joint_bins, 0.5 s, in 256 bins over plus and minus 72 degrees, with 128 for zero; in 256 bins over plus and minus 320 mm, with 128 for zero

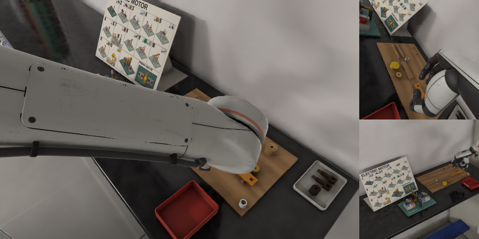R joints 43 12 110 37 56 -106, 555 -257 125, 7 5 -100, 95 29 8, 16, tips 24 40 155, 24 93 157, 9 62 105, -14 57 94, -30 56 84. Torso joints 530. Base. Camera 216 -368 606, 60 33 -73, 47 -88 -1

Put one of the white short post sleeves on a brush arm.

146 144 116 131 128 119 30 128 128 128 128 128 128 128 128 128 128 128 128 128 128 128 128 128 128 128
